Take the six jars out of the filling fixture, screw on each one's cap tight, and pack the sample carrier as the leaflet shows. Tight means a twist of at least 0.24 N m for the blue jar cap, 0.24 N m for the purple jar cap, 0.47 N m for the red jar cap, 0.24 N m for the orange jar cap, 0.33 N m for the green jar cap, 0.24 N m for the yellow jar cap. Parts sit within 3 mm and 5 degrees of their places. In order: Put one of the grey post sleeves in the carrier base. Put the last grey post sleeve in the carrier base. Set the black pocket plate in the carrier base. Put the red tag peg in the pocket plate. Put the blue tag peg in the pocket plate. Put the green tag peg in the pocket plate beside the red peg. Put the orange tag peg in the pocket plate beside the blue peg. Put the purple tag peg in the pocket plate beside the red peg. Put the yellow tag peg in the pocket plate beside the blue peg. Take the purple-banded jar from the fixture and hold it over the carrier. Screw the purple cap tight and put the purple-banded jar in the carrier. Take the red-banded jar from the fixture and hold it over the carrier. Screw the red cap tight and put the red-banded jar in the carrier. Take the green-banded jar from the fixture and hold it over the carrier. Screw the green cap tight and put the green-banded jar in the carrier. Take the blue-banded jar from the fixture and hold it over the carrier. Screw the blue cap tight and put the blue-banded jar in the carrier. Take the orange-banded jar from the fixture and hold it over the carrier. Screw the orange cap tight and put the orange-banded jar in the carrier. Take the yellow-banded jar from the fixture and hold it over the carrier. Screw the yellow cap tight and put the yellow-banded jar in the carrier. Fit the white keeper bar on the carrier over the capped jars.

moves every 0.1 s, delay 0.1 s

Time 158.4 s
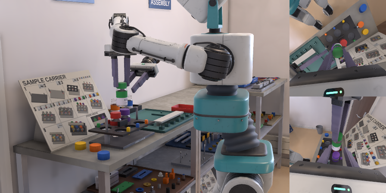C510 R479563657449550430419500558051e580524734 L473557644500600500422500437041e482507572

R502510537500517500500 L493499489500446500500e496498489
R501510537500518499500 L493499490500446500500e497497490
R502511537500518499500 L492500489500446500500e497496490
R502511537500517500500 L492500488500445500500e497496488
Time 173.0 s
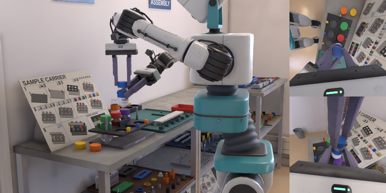C510 R473567645428551453445500584046e571520733 L475556646500600500401500512041e487494572

R500499499500495500500 L500502500500552500500
R500499500500496500500 L500502500500553500500
R500499500500496500500 L500502500500553500500e498506501
R500499500499496500500 L500502500500553500500
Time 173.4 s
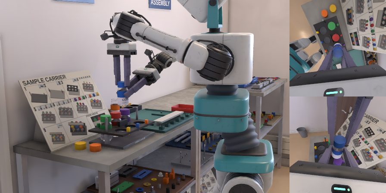C510 R473567645431551448440500580046e571518733 L475556646500600500432500573041e486497572

R500499499499496500500 L501501500500553500500
R500499500500496500500 L501501500500553500500
R500499500500496500500 L501501500500553500500e498505501
R500499500500496500500 L500501500500553500500
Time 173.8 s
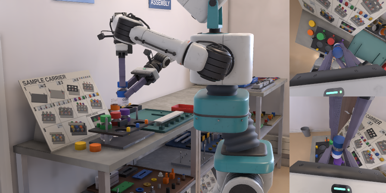C510 R473567645434550444435500576046e571516733 L475556646500600500503500600041e485500572

R500499500500496500500 L500501500500553500500
R500500500499496500500 L500502500499552500500e500504501
R500500500499496500500 L501501499499552500500
R500499500500496500500 L501501500500553500500
